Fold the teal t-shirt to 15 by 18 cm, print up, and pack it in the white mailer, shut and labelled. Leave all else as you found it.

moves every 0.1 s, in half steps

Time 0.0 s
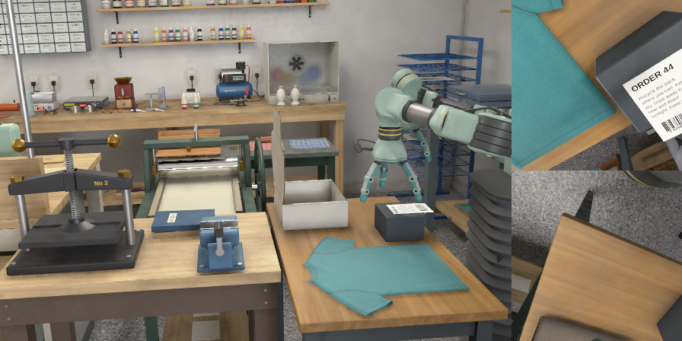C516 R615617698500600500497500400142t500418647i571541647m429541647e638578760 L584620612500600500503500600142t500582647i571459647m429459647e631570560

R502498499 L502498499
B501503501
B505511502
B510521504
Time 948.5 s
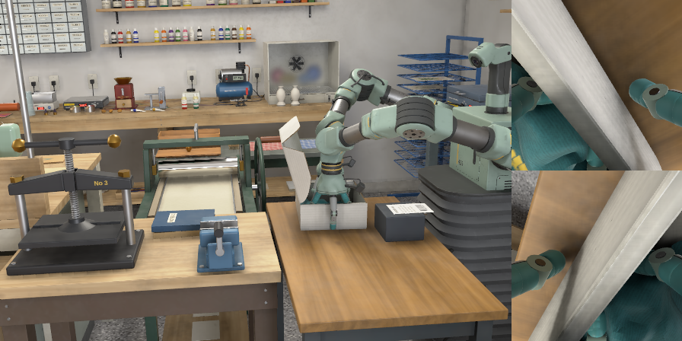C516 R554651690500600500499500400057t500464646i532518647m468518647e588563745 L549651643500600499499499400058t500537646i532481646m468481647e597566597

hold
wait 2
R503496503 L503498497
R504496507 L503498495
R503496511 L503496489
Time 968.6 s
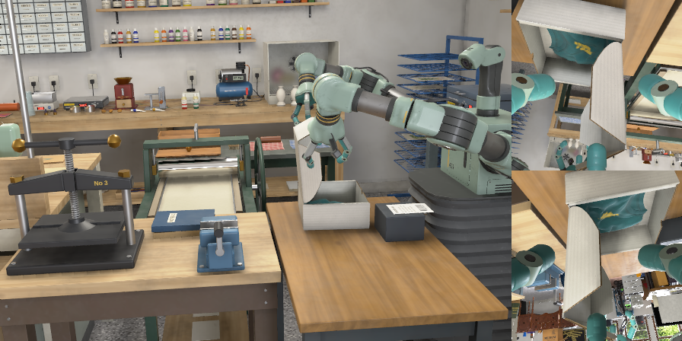C516 R541591719499578438577461450074t500455647i539522647m461522647e603567783 L541591613499579562423539449075t500545647i539478647m460477646e607564557

hold
hold
R491504492
hold
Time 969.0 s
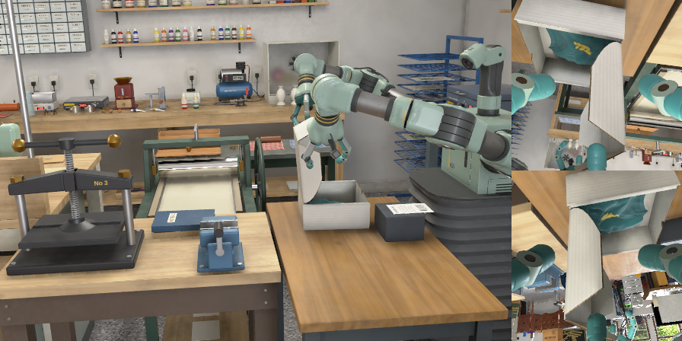C516 R539593719500579438577460450074t500455647i539522647m461522647e602567782 L539593612500579562424540449075t500545647i539478647m460477646e606564558

hold
hold
hold
hold
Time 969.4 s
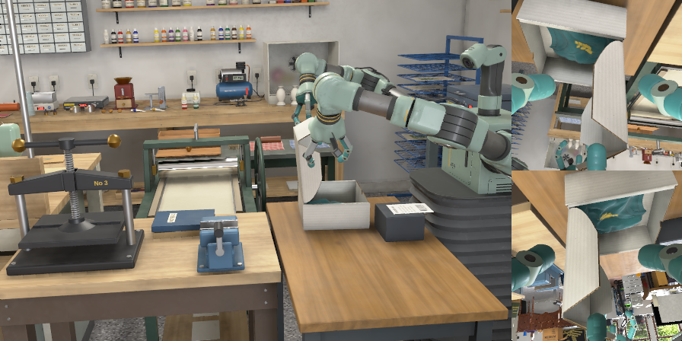C516 R540592719500578438577460450074t500455647i539522647m461522647e603567783 L540592613500579562424540449075t500545647i539478647m460477646e606564557

hold
R497500497 L498500501m501500500
R493500496 L495500504499500498500
R484504494501500498500 L486504508
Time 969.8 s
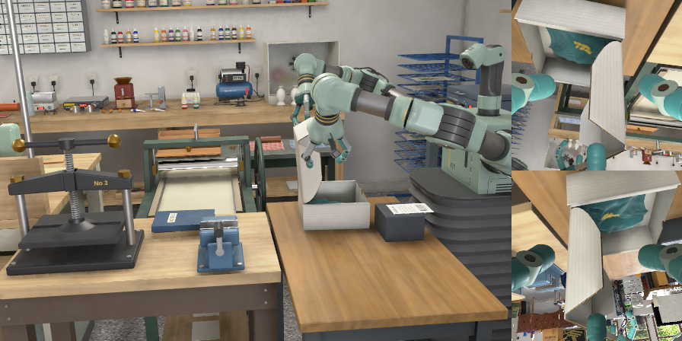C516 R539592719500578438577460450074t500455647i539522647m461522647e602567782 L539592613500579562424540449074t500545647i539478647m461477646e606564558

R474508491503500495500 L475508514499500496500
R465512488504500493500 L465514517498500494500
R460514485504502493500 L460516520496500493500
R457516482504502493500 L459518523496500493500
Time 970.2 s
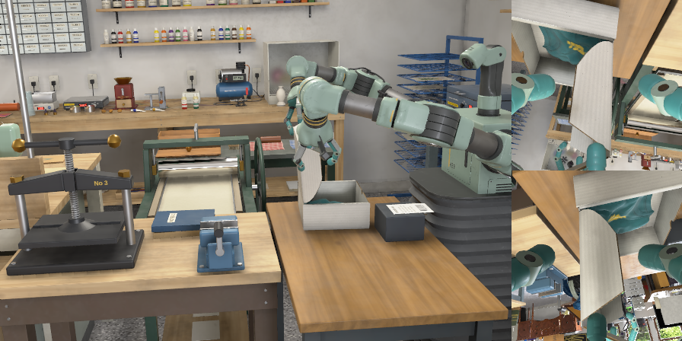C516 R533595717503580440575458448074t500455647i539522647m461522647e597566776 L533595616503580561425542449074t500545647i539478647m461477646e600564565

R459516481502502493500 L461516524496500493500
R463516480502500493500 L464516526498498494500
R466514479503500495500 L468514526498498494500
R474512476503500497500 L475512526
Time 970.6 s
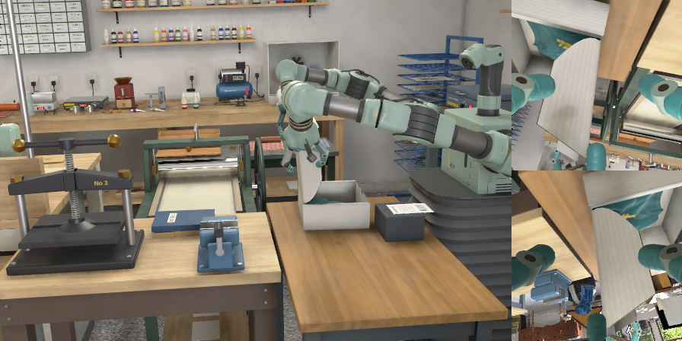C516 R526598714506580441573456448074t500455647i539522647m461522647e590566767 L526598620506580559427544447074t500545647i539478647m461477646e592566578

R482510476501500498500 L485510526
R491508478 L493506525
R497504476 L501506525
R502502472 L504504526500500500500
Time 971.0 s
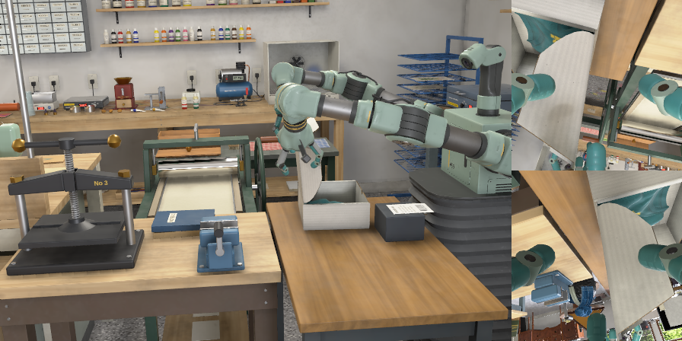C516 R523600710507581441572455448074t500455647i539522647m461522647e587567763 L523599624506580559428545447074t500545647i539478647m461477646e589568585

R503502468 L507504529
R502502466 L505504532
R500502466 L505502530
R501500470 L506502527
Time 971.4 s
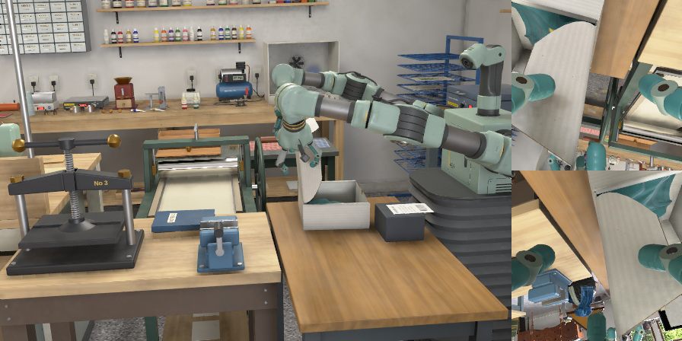C516 R523600704507581441572455448074t500455647i539522647m461522647e586567761 L523600629507580559428545447074t500545647i539478647m461477646e588568586

R503500474 L507502523
R504498480 L508502519
R504498484 L506500513
L507498508500500500500
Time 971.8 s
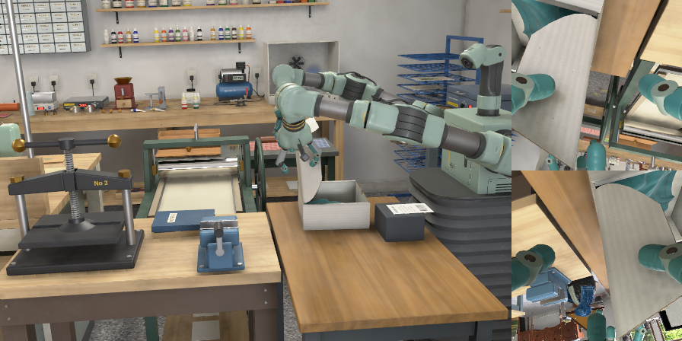C516 R523601701507581441572455448074t500455647i539522647m461522647e585567759 L523601633507580559428545447074t500545647i539478647m461477646e588568587

L505498503
hold
R504498499
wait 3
L509498502
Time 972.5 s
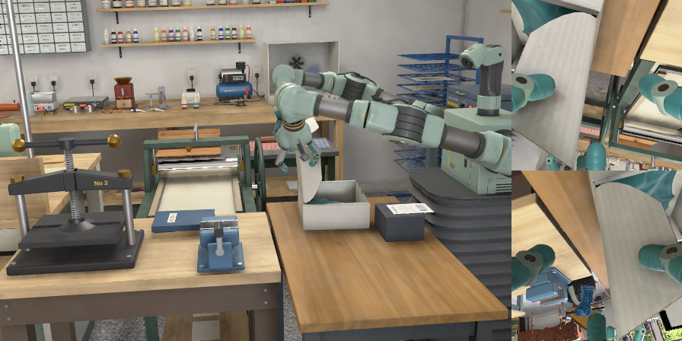C516 R523601701507581441572455448074t500455647i539522647m461522647e585568759 L523601633507580559428545447074t500545647i539478647m461477646e588568587

L511498501
hold
hold
hold
R504498499500502500500
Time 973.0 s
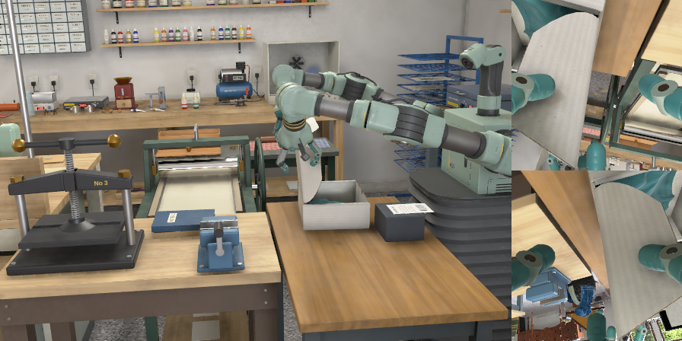C516 R523601701507581441572455448074t500455647i539522647m461522647e585568759 L523601633507580559428545447074t500545647i539478647m461477646e588568586

R507496496500504500500 L509500502500498500500
R511496495500506500500 L511500503499494498500
R512496492501506502500 L514498504
R510496493 L512496505500494500500
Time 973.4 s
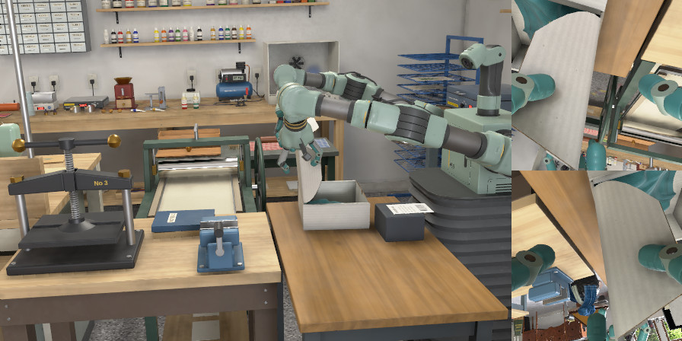C516 R524601700505581441571455445074t500455647i539522647m461522647e586567761 L524601633506581559429545446074t500545647i539478647m461477646e589567584

R508496493500504500500 L510498505
L507498504498496501500
R507498494502504499500 L509500503498496501500
R507498494502506499500 L509498503500494500500
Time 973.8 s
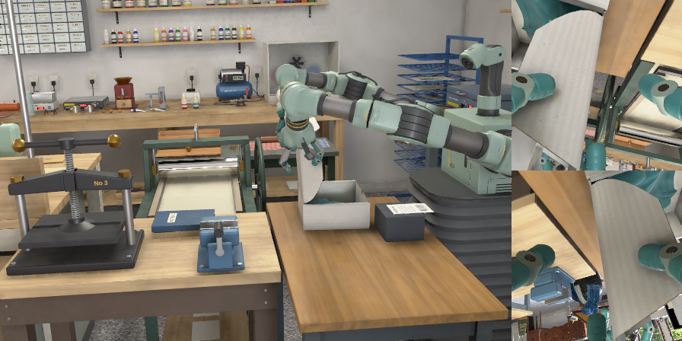C516 R525601700504581441570455444074t500455647i539522647m461522647e586567762 L525601634504581558430544444074t500545647i539478647m461477646e590567583

R508498493502508499500 L510498505500492500500
R510498491499508498500i499501500 L510498505499492498500
R509498489499508498500 L509498508499492498500i499499500
R507498489 L509498510499494498500
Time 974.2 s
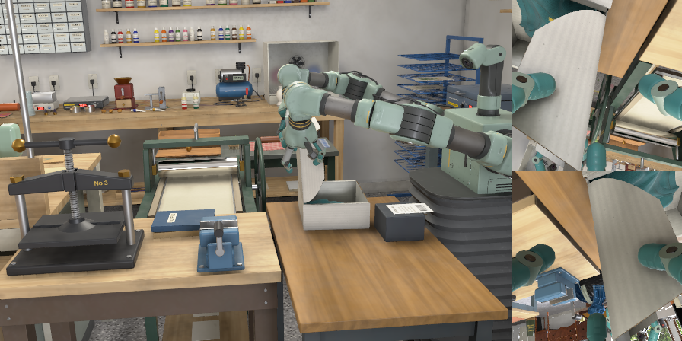C516 R525601698502581441567455441074t500455647i539522647m461522647e587567763 L526601635503581558433545441074t500545647i539478647m461477646e591567580

R507498489502504499500i499502500 L507498510
R507498489502504499500 L507498510500496500500i499498500
R507498488 L507498510499498498500
R505498488i499502500 L507498510
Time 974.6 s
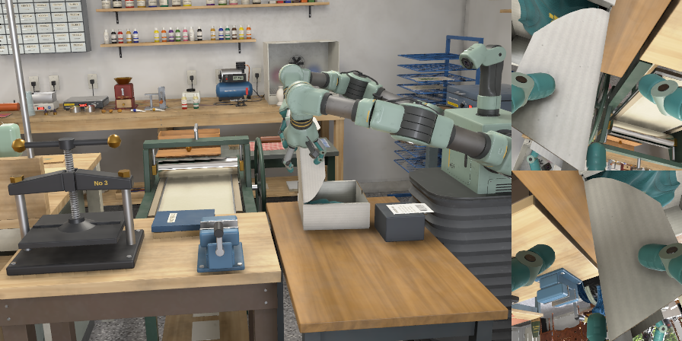C516 R526601697501582442565455439074t500455647i539522647m461522647e587567763 L526601637502581558435545439074t500545647i540478647m461477646e591566580

R506498486501498498500 L508498512498502499500
R506500484501496498500 L506500513
R506500484501494498500 L507500515499504498500i498498500
R504500484 L506500513499506498500
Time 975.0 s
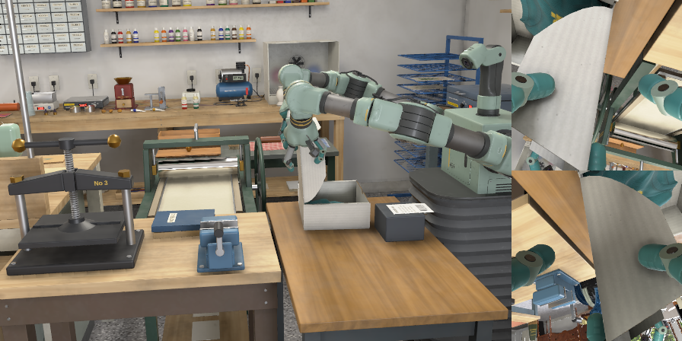C516 R527601695503582443566455440074t500455647i539522646m461522647e586567761 L527601639503582557434545439075t500545647i540478647m461477646e591566582

R504500484501494498500 L507500515499508498500
R504500486501492498500 L506500513498508499500
R504500486501492498500i498502500 L505500511498506499500
R505500490502494499500 L507500508498506499500i498498500
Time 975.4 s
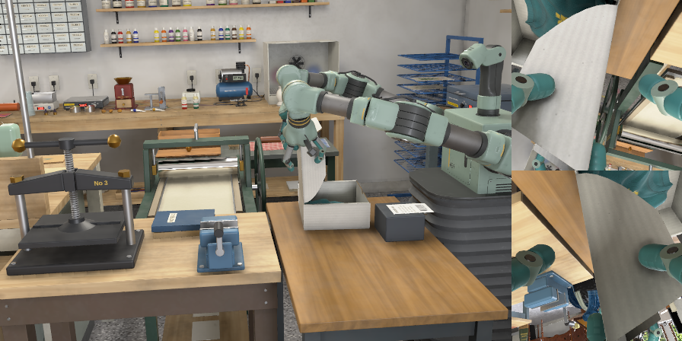C516 R527601692507582444568454442074t500455647i539523646m461522647e584566758 L527601641507582556432545442074t500545647i539478647m461477646e589566586

R508500491501494498500 L509500508499506498500
R508500493502494499500 L508502506499506498500
R509500495502494499500 L510502505499506498500
R511500495500496500500 L511502503500504500500
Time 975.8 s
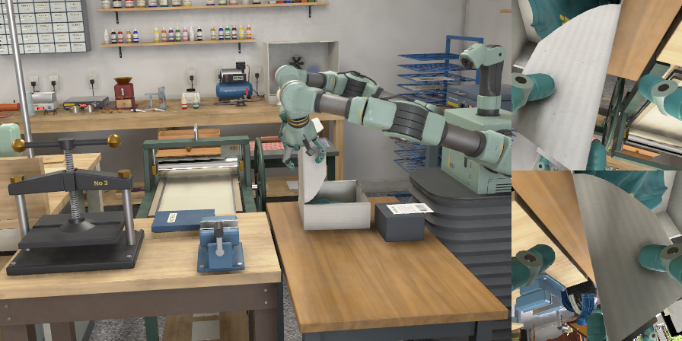C516 R528602691510583445570454444074t500455647i539523646m461522647e584566756 L528602642510583555430546445075t500545647i539477647m461477646e588566588

R513502496499496502500 L515502502501504502500
R513502496499496502500 L517504501502504501500
R515504495499496502500i499501501 L517504501503504503500i498499500
R515504495499496502500 L515506502503504503500
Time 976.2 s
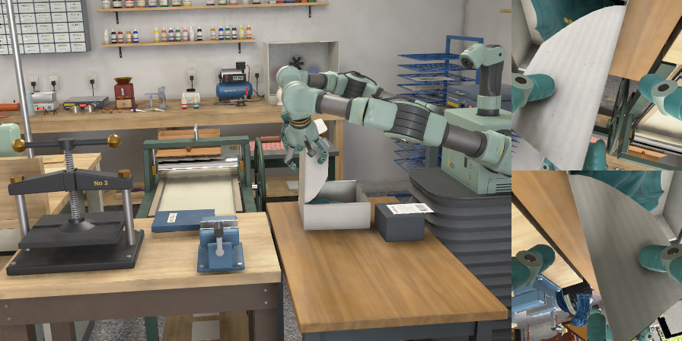C516 R529602691511583445572455447074t500455647i539523647m461522647e584567757 L530603643511582556429546447074t500545647i539477647m461477646e589566586

R515506495497496503500 L515506502503504503500
R516506497497494503500 L515506502502506501500
R516506497i498501500 L517506501502506501500
R516506497499496502500i498500500 L517506501
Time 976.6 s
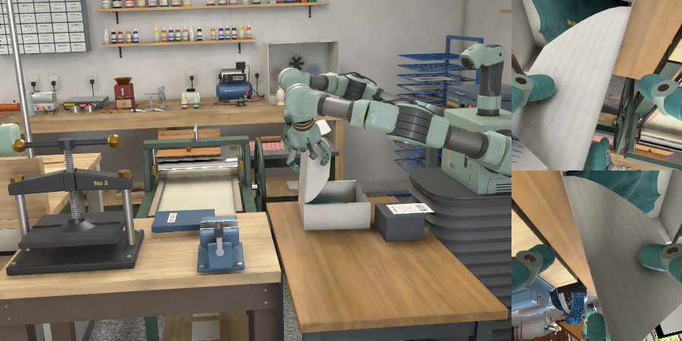C516 R532604691512582444574455450075t500455647i539523647m461522647e585568760 L532604643512582556426545450074t500545647i539477647m461477646e590567583

R513506496499496502500 L515506502503504503500
R513506496497496503500 L515506502
R514504498497496503500i497500499 L515506502501502504500
R514504498497498505500 L515504500502502506500i499500500
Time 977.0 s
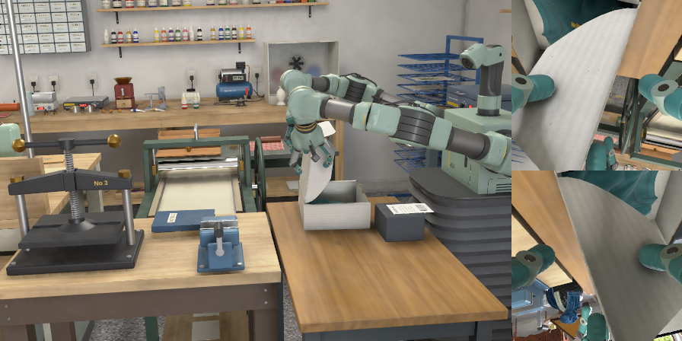C516 R534605690512581443576456452074t500455647i539523647m461522647e586569762 L534605643512581557425545452074t500545647i539477647m461477646e590568580

R514504498498500509500 L515504500502502508500
R514502498498500509500 L515502500503500510500
R512502498498500509500 L515504500501500510500
R512502498498500509500 L513504500501500510500
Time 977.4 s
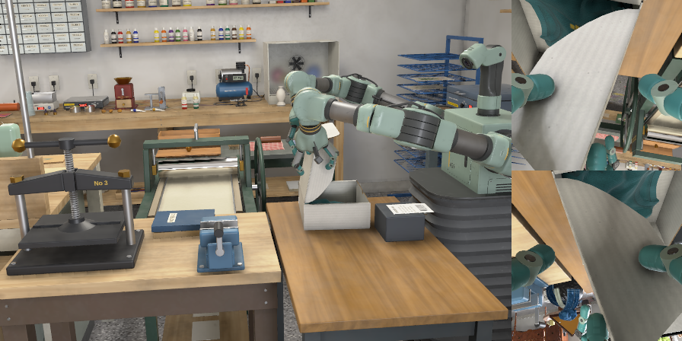C516 R535606690508581442578459453074t500455647i539523646m461522647e587570765 L536606643508581558422542453075t500545647i539477646m461478646e592569575

R512504498498500509500i498499500 L513504500500500508500
R512504498498500509500 L513504500502500508500i498500500m501500501
R512506498498500509500 L513504500502502508500
R512504498498500509500 L513506500503502510500
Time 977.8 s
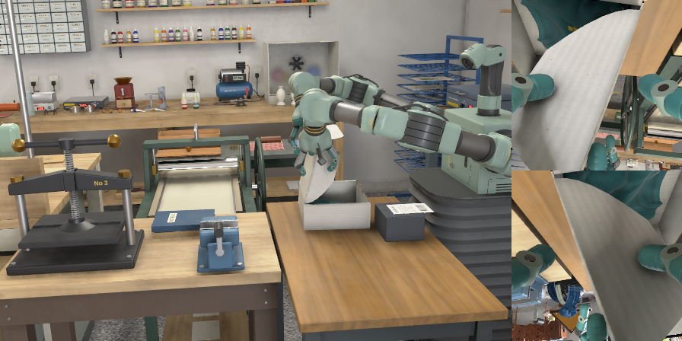C516 R537607690505581442580462454074t500455647i539522646m461522647e589571769 L537607644505581558420538454075t500545647i539477646m460478647e594569572

R512504498498500509500 L513506500501502510500
R512504498498498509500 L513506500501500510500i498501500
R512504498498498509500 L513504500502500508500
R512504498498498509500 L513504500502500508500m502499499
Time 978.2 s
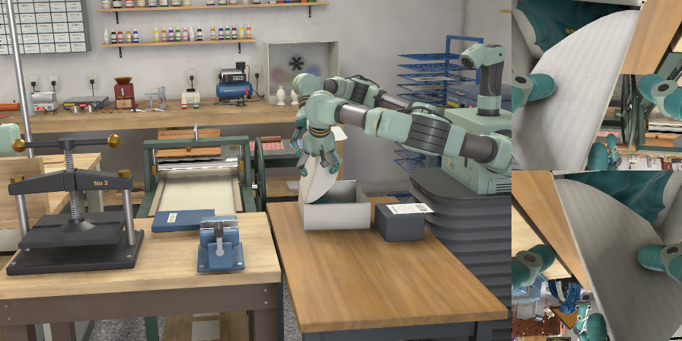C516 R539608690501581441582466455074t500455647i539522646m461522647e590572771 L539608644501581559418534454075t500545647i539478647m460478647e596570568

R510502499 L510504499
hold
hold
Lm503499500
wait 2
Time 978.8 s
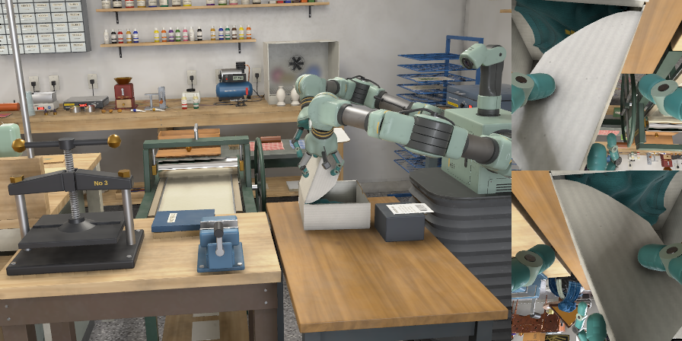C516 R539609690499580441584468455074t500455647i539522646m461522647e591572773 L540609644499581559417533455075t500545647i539478647m460477647e596571566

R505498496500498500500i497501501 L506498500500502500500m503500500
R507500494502496499500 L509498502500506500500i497500500
R511502495501496502500 L511500503499506502500
R511504495499496504500e500498500 L511502503500504506500m503500500
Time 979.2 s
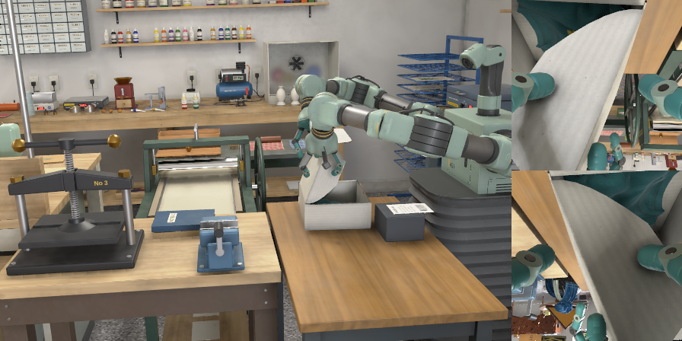C516 R540609690500581441585468457074t500455647i539522647m461522647e591572772 L541609644501581559416532457075t500545647i540478647m461478646e596571566

R511504497498498507500 L513504500500502508500m503499500
R512502498498498507500 L513504500503502510500i496500500
R512502498498500509500i498500499 L513504500502502508500
R512504498498500509500 L513504500502502508500
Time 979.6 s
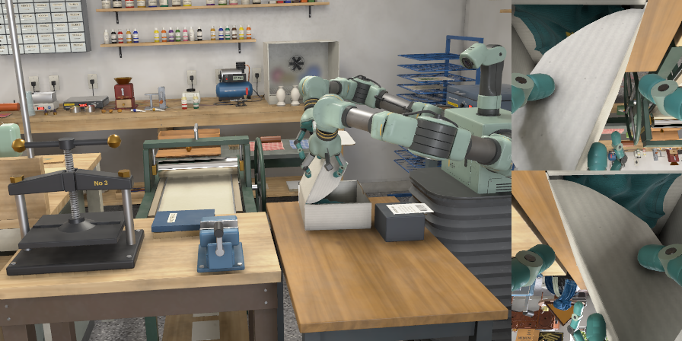C516 R542610690497580440586472458074t500455647i539523647m461522647e592572775 L542610644497580560414528458074t500545647i539477647m461478647e598572564

R512504498498498509500 L513504500502502508500
R512504498498498507500 L513504500503502510500
R512502498498498509500 L513504500501500510500m503498500
R512502498498500509500m501500500 L513504500500500508500
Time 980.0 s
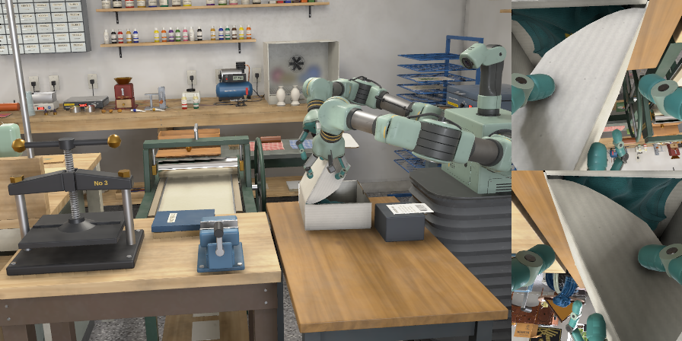C516 R543611690494579439588475460074t500455647i539523647m461522647e594573777 L544611644493579561412524459074t500545647i539477647m461478647e599573561

R512502498498498509500i498500500 L513504500500502508500
R510504499498498507500 L511504501502502508500
R510504499498498507500 L511506501502502508500
R510506499498498509500 L511506501502502508500
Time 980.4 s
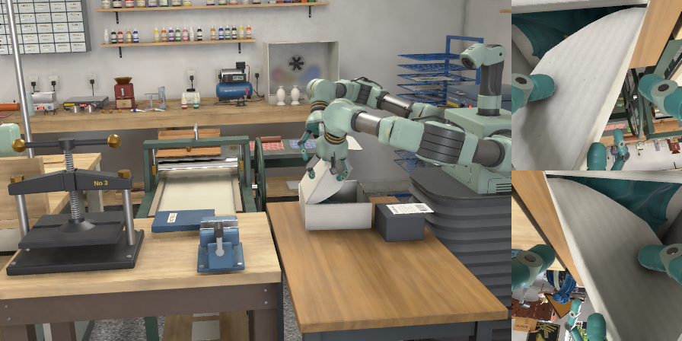C516 R545612690492578438590479461074t500455647i539523647m461522647e595574779 L545612644491578562411521460074t500545647i539477647m461478647e601574559

R512506498498498509500 L511506501502504508500
R512506498498498509500 L513506500502504508500
R510506499498498507500 L511506501503502510500
R510506499498498507500 L513506500501502510500i497501499
